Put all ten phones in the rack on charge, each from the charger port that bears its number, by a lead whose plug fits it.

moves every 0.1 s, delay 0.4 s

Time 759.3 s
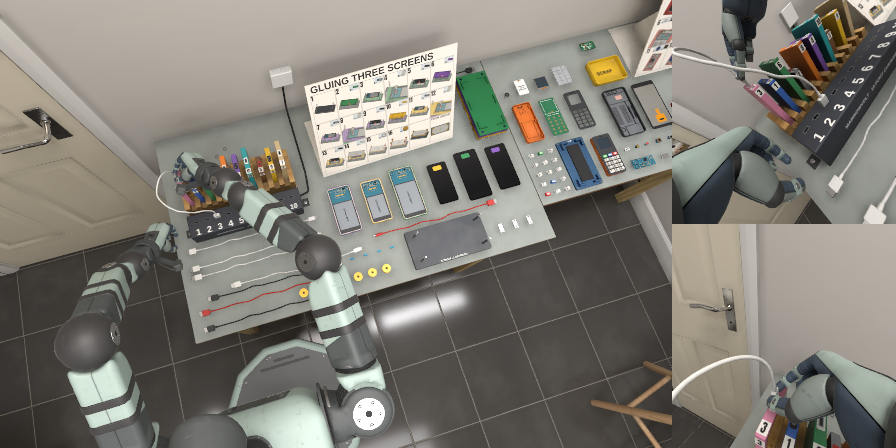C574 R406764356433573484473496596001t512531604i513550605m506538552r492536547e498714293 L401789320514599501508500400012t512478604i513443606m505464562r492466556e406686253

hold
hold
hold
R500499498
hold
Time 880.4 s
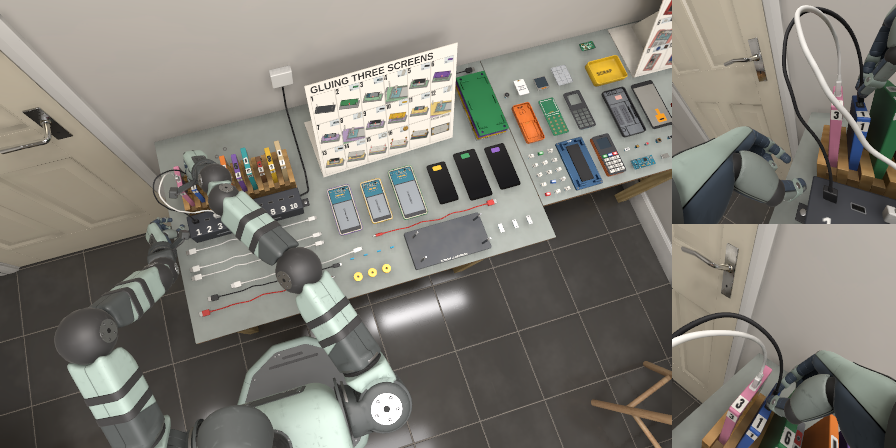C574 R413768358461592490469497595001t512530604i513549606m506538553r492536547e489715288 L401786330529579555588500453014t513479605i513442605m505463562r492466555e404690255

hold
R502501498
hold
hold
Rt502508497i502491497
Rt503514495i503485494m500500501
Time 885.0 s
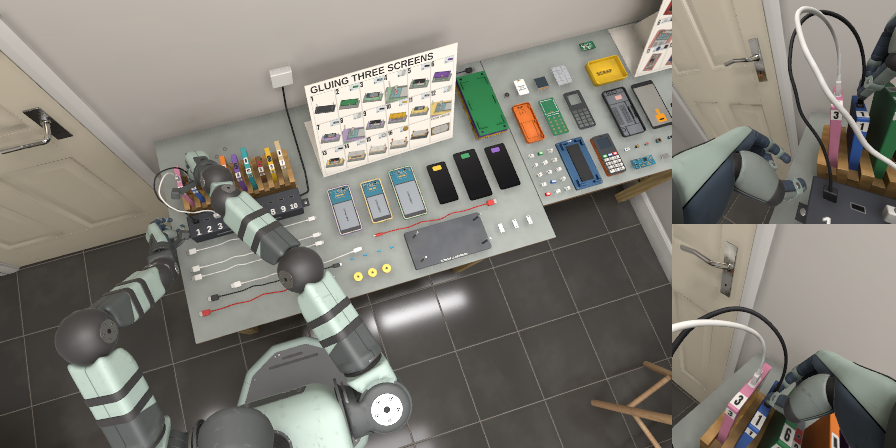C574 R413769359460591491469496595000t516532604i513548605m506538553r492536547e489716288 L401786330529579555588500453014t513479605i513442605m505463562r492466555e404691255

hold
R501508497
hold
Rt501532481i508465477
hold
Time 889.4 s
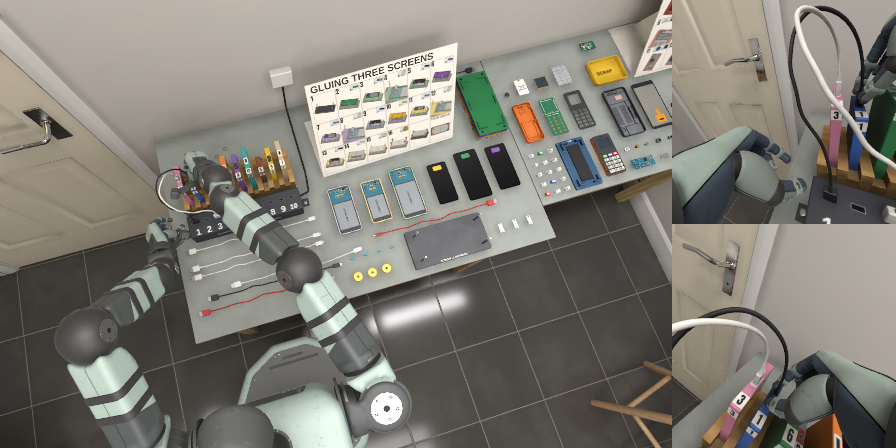C574 R413770358461592490468497595003t512528604i516550606m506538553r492536547e489716288 L401786330529579555588500453014t513479605i513442605m505463562r492466555e404690255

Ri498501500m500500505r500499505
Ri497500500m500500504
Rm500499504r500500502
hold
hold
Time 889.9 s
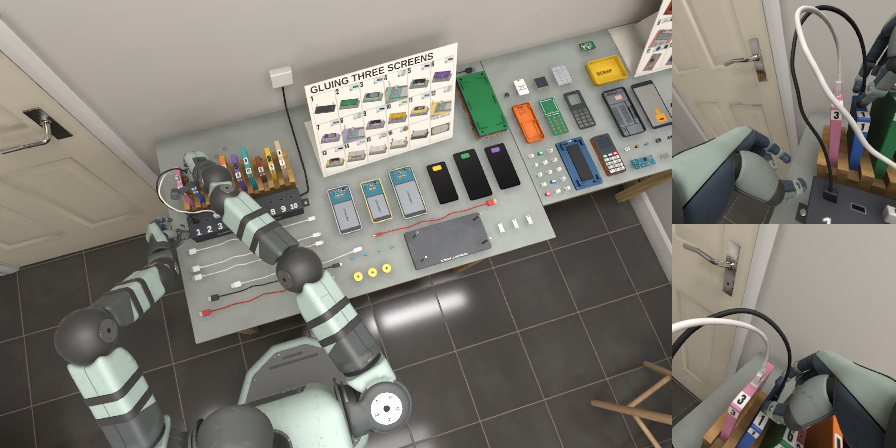C574 R412770358461592490468497595012t512523604i515556605m506537557r492534552e489716288 L401786330529579555588500453014t513479605i513442605m505463562r492466555e404690255

R504496498
R506493499
R508490500
R509488499
R511486498
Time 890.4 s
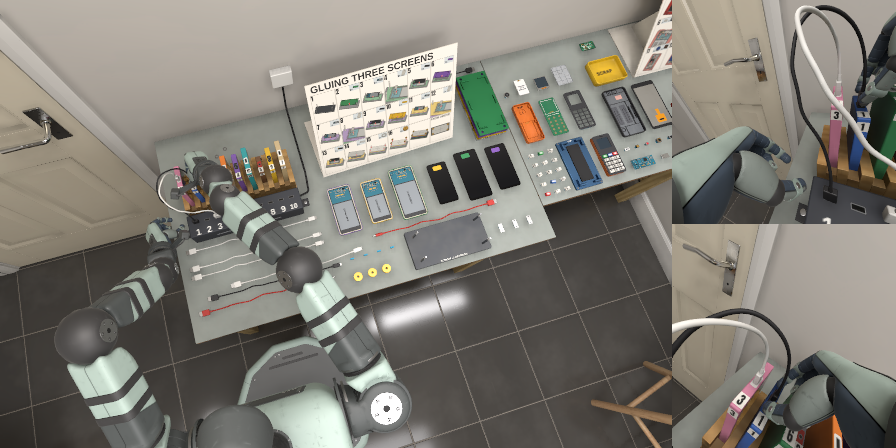C574 R413770358461592490468497595011t512522604i512557605m506536562r492534555e489716288 L401786330529579555588500453014t513479605i513442605m505463562r492466555e404690255

R513486498
R513487498
R512488498
R510491497
R508493497
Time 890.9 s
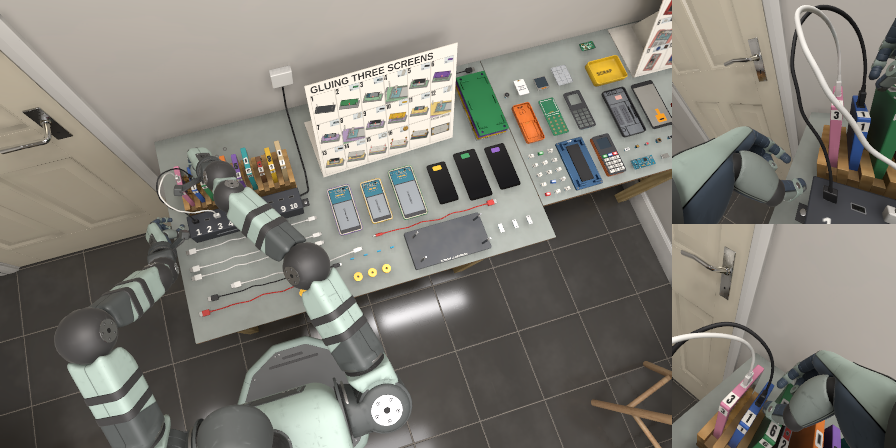C574 R417764359461592490468497595011t512522604i512557605m506536562r492534555e494709289 L401786330529579555588500452014t513479605i513442605m505463562r492466555e404690255

R505497497
R503498498
hold
hold
hold
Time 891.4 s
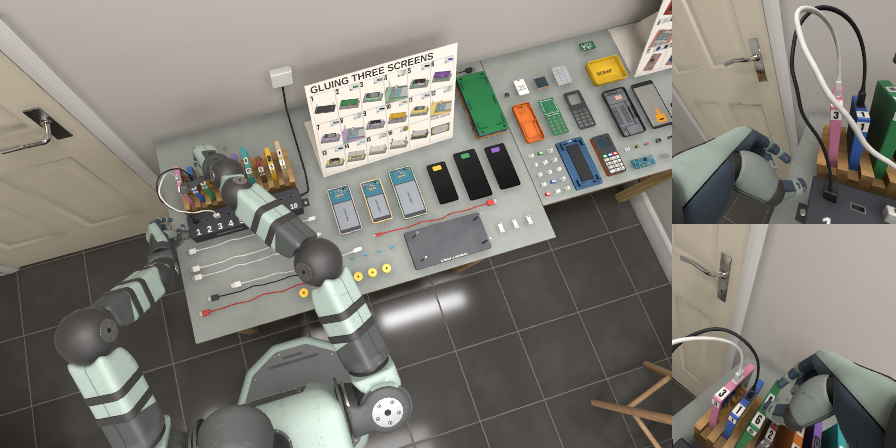C574 R421760358461592490468497595011t512522604i512557605m506536562r492534555e498704289 L401786330529579555588500453014t513479605i513442605m505463562r492466555e404690255

hold
hold
R500500499
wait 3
R508499494 L500498495498501501500
R515499489500501499500t500499500i500501500 L499497491496503503500
R522499483500501498500 L498495486494505504500
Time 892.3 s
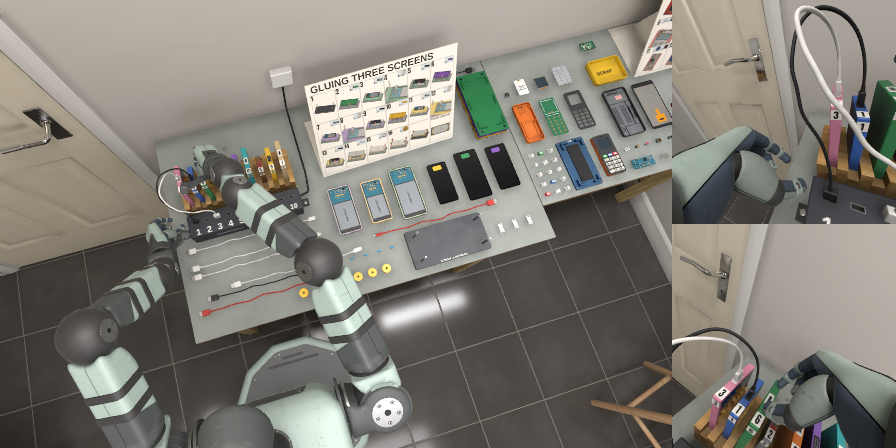C574 R421760358461592490468497595011t512522604i512557605m506536562r492534555e498704289 L401786330529579555588500453014t513479605i513442605m505463562r492466555e404690255

R527499478500501497500t500498500 L498494483493506505500
R531499475500501497500 L498495480491507506500
R533499474499501497500i500501500 L498496479490507507500
R532500474499501497500 L498496478490508507500t500496499i500502500
R530501474499501497500 L498498478490508508500t501492498i501507499m500500498r500500499
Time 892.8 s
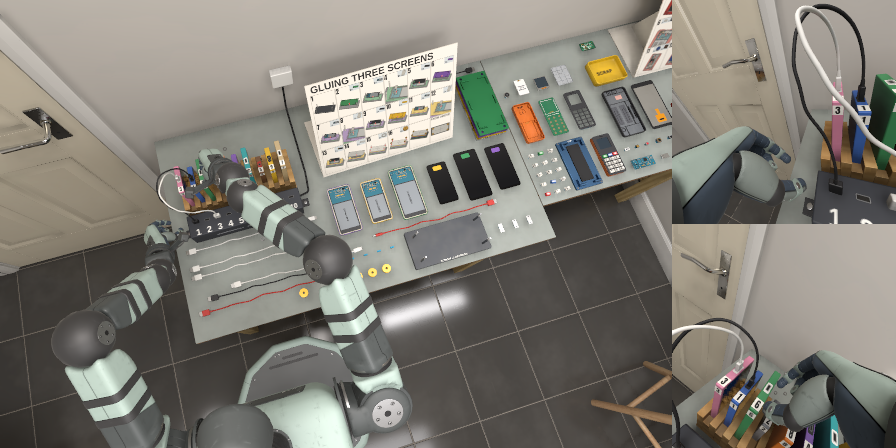C574 R427760354463592490469498595013t512522604i513558605m506536562r492534555e507696289 L400785326529583548586500448014t513479605i513442605m505463562r492466555e404687252

R528502474500501497500 L498499477491509509500t500499500i500499500m500500501r500500501
R526502475500500498500 L500500477492509510500t500503501i500499501m500500501
R526504476500500498500 L501500477492510511500i499497501
R525505476500500498500 L501501477492510511500
R524508476500500498500e520496497 L501502477493509511500t500501500
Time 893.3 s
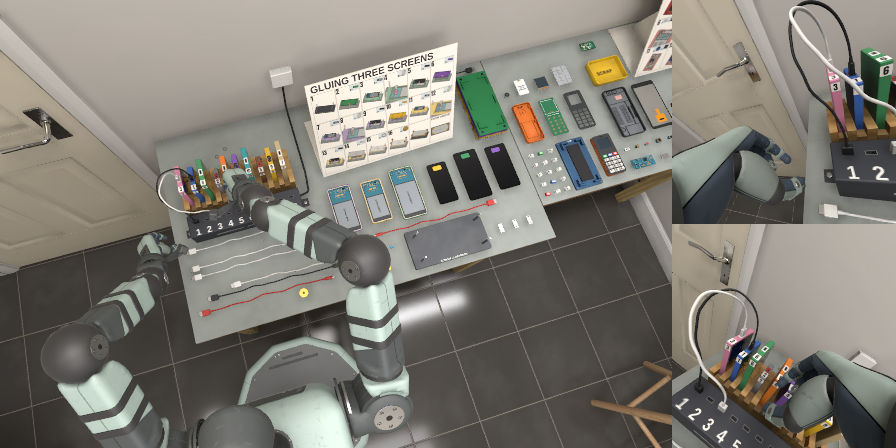C574 R443760341467594491471500596014t512520604i513558605m506536563r492534555e522686286 L398784315522593529578501437007t513474604i513445605m505463561r492466555e406680248

R524510475500500498500 L500502477493509511500i500501500
R523511476 L500503477493510511500
R522512476501500498500 L501504477493510511500
R521513476 L501506477493510511500
R520514476500500498500 L501506478493509511500
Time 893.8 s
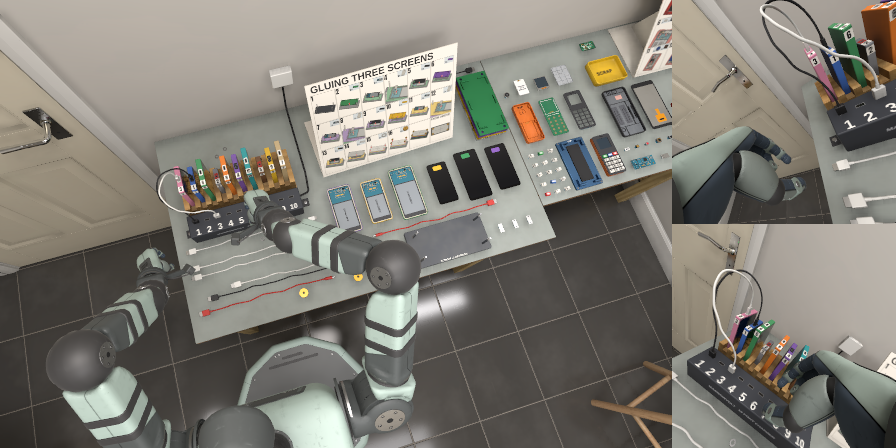C574 R455763330470595491471500596014t512520604i513559605m506536563r492534555e531682284 L398785304509598515566505425013t513478605i513442606m506463562r492466556e410677246

R520516476500500498500 L501507477493509511500
R520518477 L502508477492510510500
R518519478501500498500 L502508477492510510500
R516519479500500498500 L502508477493509511500
R513517481500500498500 L502508479494509510500
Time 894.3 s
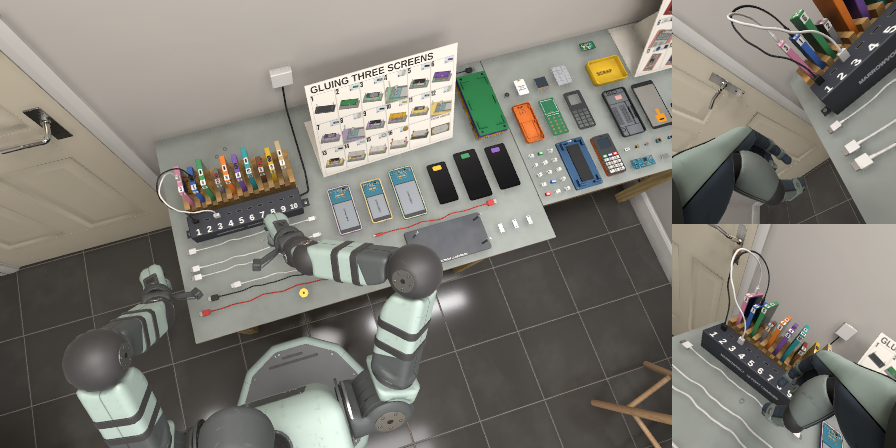C574 R467771317473596492472500596014t512520604i513559605m506536563r492534555e539680282 L398788291489599501550506413013t513478605i513443606m506463562r492466556e419676247

R511516483500500498500 L502508482494508509500e510510509
R508513487 L502507485495506507500e504509508
R505509491 L502505489497504505500e502508507
R502504495 L501503493
R501501497 L501501497499501501500
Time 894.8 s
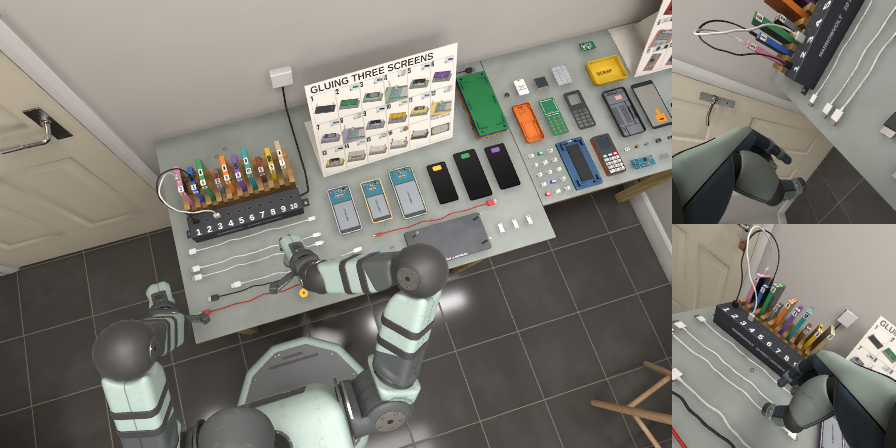C574 R475779307476597493471500596014t512520604i513559605m506536563r492534555e541682283 L398792281472596493535503406013t513478605i513443606m506463562r492466556e426678250

hold
hold
hold
hold
R499499500 L499500499
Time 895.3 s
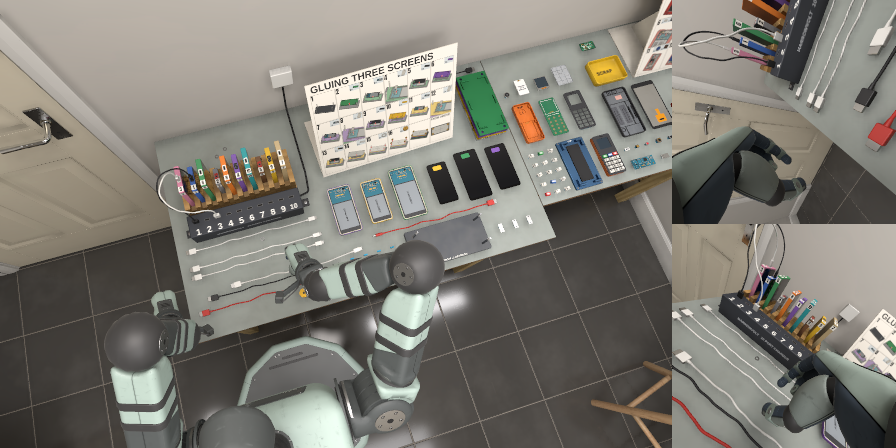C574 R478784304477597493471500596014t512520604i513559605m506536563r492534555e540683284 L399794276464593489528500404013t513478605i513443606m506463562r492466556e428681253

hold
R498500499
R499500499
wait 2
B499496500
B495484500
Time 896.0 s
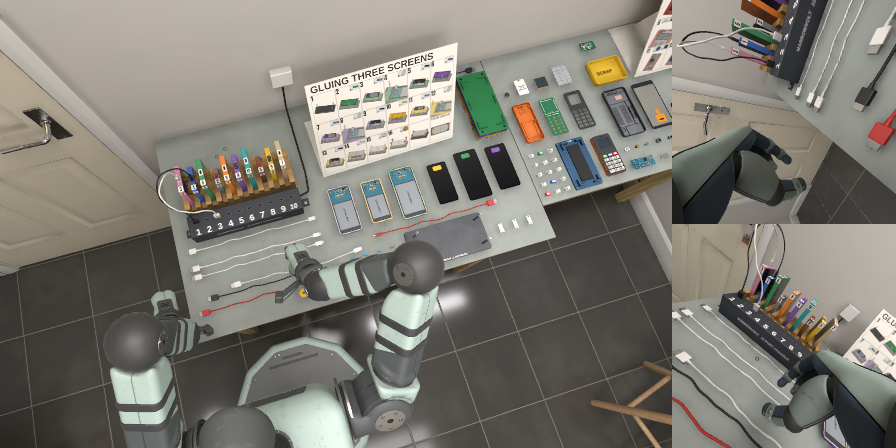C574 R478784304477597493471500596014t512520604i513559605m506536563r492534555e539683284 L398794276464593489528500404013t513478605i513443606m506463562r492466556e428681253

B490469500
B486457500
B485453500
B487457500
B491469500
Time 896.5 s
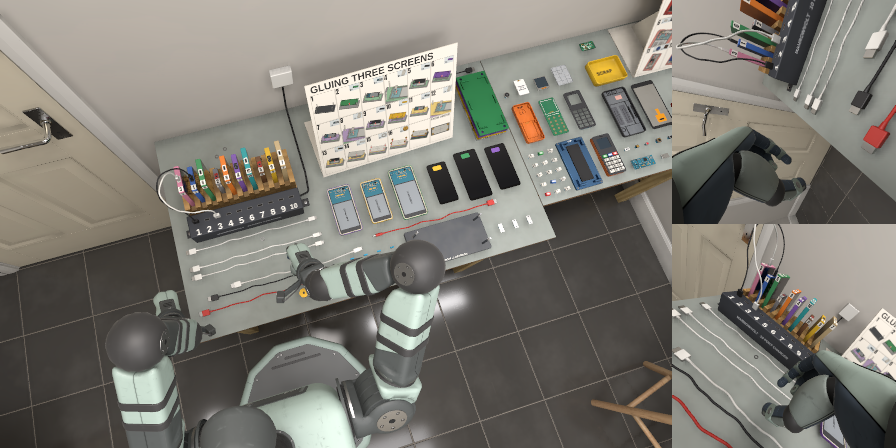C574 R482784304478597493471501596014t512520604i513559605m506536563r492534555e546683284 L403795276465593489528499404013t513478605i513443606m506463562r492466556e434681253

B496486501
hold
hold
hold
hold
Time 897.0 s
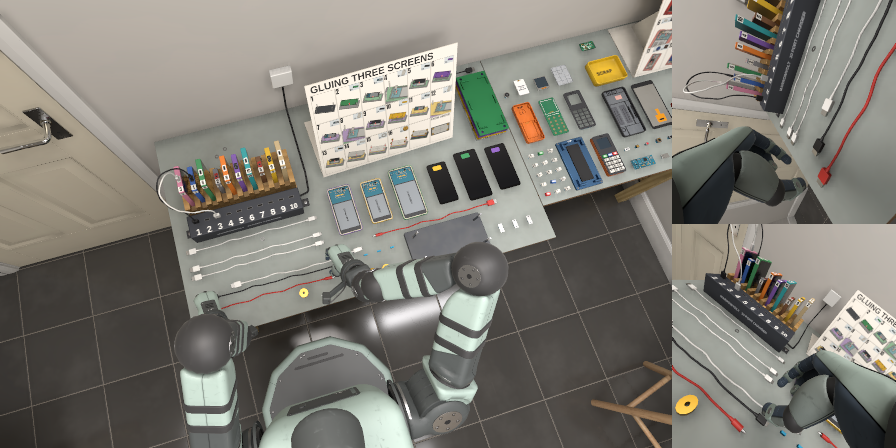C574 R504784304476597493471500596014t512520604i513559605m506536563r492534555e564684284 L425794276463592489528500404013t513478605i513443606m506463562r492466556e452681253

hold
hold
hold
hold
hold
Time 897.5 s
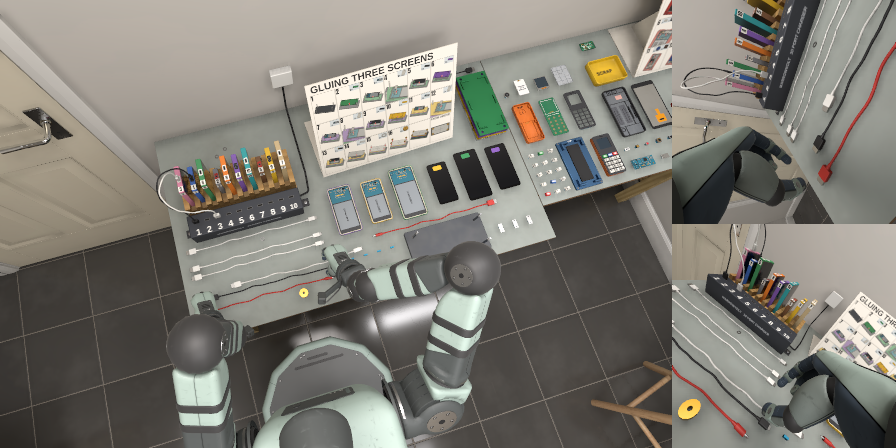C574 R502784303477597493471500596014t512520604i513559605m506536563r492534555e564683284 L423794275464593489528500404013t513478605i513443606m506463562r492466556e452681253

hold
L501502499499500502500
L500505499499499505500e507511509
L500511499498499508500e510520516
L499515499497499510500e512528520
